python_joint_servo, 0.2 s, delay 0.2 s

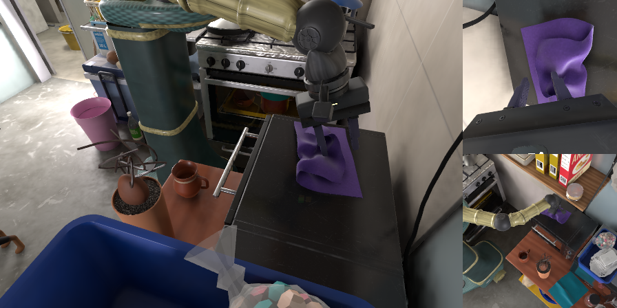R joints 71 86 76 61 104 -59 -115, 597 -456 1064, 37 -2 -93, -91 -22 -36, 45. Torso joints 889. Camera 526 -869 1409, -25 67 -70, 95 32 -3
arm.servo_j([1.243, 1.497, 1.331, 1.071, 1.818, -1.024, -2.007])
arm.gripper.move(0.045)
torso.move(0.889)

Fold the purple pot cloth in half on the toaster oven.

arm.servo_j([1.207, 1.505, 1.332, 1.029, 1.811, -1.008, -1.998])
